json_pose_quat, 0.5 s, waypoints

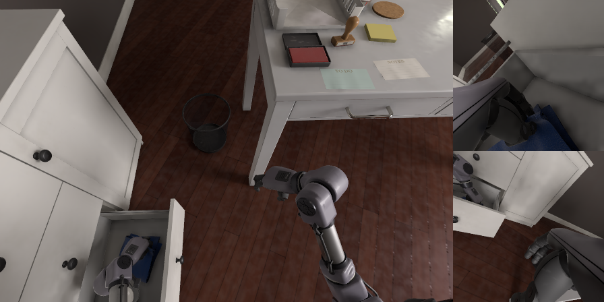R 355 -223 487, 0 0 -100, 76 64 0, 60, tips 15 9 125, 24 84 125, 5 84 125, -11 40 66, -27 37 60. L 375 290 159, 3 2 -100, -77 63 -1, 0, tips 15 -40 123, 21 -56 125, 5 -55 124, -12 -43 55, -28 -40 51. Base. Head -20 62. Camera 220 -22 1144, 44 -16 -88, -34 -94 0
{"right": {"position": [0.355, -0.223, 0.487], "rotation": [0.001, -0.421, -0.907, 0.001], "gripper": 0.060, "thumb": [0.015, 0.009, 0.125], "index": [0.024, 0.084, 0.125], "middle": [0.005, 0.084, 0.125], "ring": [-0.011, 0.040, 0.066], "little": [-0.027, 0.037, 0.060]}, "left": {"position": [0.375, 0.290, 0.159], "rotation": [0.018, -0.428, 0.904, 0.001], "gripper": 0.000, "thumb": [0.015, -0.040, 0.123], "index": [0.021, -0.056, 0.125], "middle": [0.005, -0.055, 0.124], "ring": [-0.012, -0.043, 0.055], "little": [-0.028, -0.040, 0.051]}, "base": [0.000, 0.000, 0.000], "head": [-0.350, 1.081]}

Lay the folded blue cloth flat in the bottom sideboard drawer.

{"right": {"thumb": [0.016, 0.009, 0.125], "index": [0.024, 0.085, 0.125], "middle": [0.005, 0.085, 0.124], "ring": [-0.011, 0.040, 0.067]}, "left": {"position": [0.382, 0.291, 0.156], "thumb": [0.019, -0.067, 0.110], "index": [0.020, -0.041, 0.119], "middle": [0.005, -0.043, 0.118], "ring": [-0.012, -0.043, 0.056]}}
